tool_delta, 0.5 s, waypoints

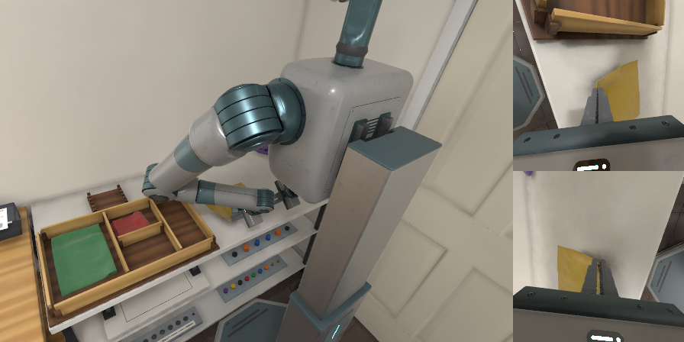R 167 827 984, -36 81 47, 48 59 -65, 7. L 9 826 862, -36 80 47, -48 -59 64, 2. Base. Camera 855, 7 56 83, 99 -12 0

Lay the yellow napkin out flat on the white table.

R500526502504500500499 L501474502497500500498 B500500500
